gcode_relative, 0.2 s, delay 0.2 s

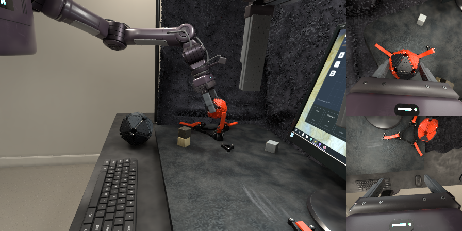R 515 -357 263, 0 0 -100, 0 -100 0, 110. L 668 205 104, 39 -24 -89, -53 -85 0, 78. Camera 398 -507 286, 15 95 -29, 99 -15 4

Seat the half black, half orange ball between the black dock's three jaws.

T2 G91 G1 X0.5 Y-0.8 Z-17.3 A0.0 B0.2 C0.0 S68.5
